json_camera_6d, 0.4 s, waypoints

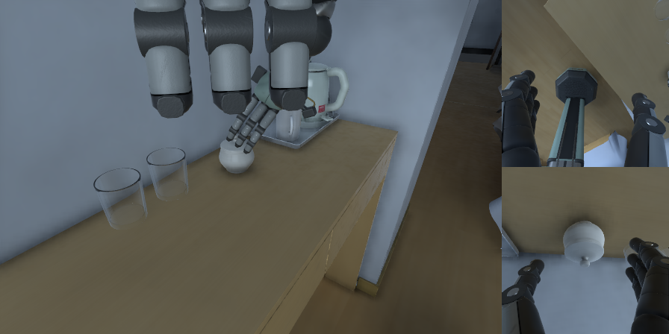R 4 -87 646, -44 66 61, -39 47 -79, 116, tips 0 -68 145, 23 66 147, 0 66 147, -23 66 147. L -19 -73 169, 1 87 50, -15 -49 86, 126, tips 0 76 145, 23 -74 147, 0 -74 147, -23 -74 147. Camera 1162, -1 -87 -50
{"right": {"position": [0.004, -0.087, 0.646], "rotation": [0.808, 0.587, -0.051, -0.389, 0.467, -0.794], "gripper": 0.116, "thumb": [0.000, -0.068, 0.145], "index": [0.023, 0.066, 0.147], "middle": [0.000, 0.066, 0.147], "ring": [-0.023, 0.066, 0.147]}, "left": {"position": [-0.019, -0.073, 0.169], "rotation": [-0.989, 0.084, -0.123, -0.149, -0.492, 0.858], "gripper": 0.126, "thumb": [0.000, 0.076, 0.145], "index": [0.023, -0.074, 0.147], "middle": [0.000, -0.074, 0.147], "ring": [-0.023, -0.074, 0.147]}}

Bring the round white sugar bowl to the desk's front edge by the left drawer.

{"right": {"position": [-0.006, -0.077, 0.657], "rotation": [0.811, 0.583, -0.045, -0.385, 0.475, -0.791], "gripper": 0.109, "thumb": [0.000, -0.062, 0.145], "index": [0.023, 0.062, 0.147], "middle": [0.000, 0.062, 0.147], "ring": [-0.023, 0.062, 0.147]}, "left": {"position": [-0.018, -0.073, 0.169], "rotation": [-0.989, 0.083, -0.124, -0.149, -0.493, 0.857], "gripper": 0.126, "thumb": [0.000, 0.076, 0.145], "index": [0.023, -0.074, 0.147], "middle": [0.000, -0.074, 0.147], "ring": [-0.023, -0.074, 0.147]}}
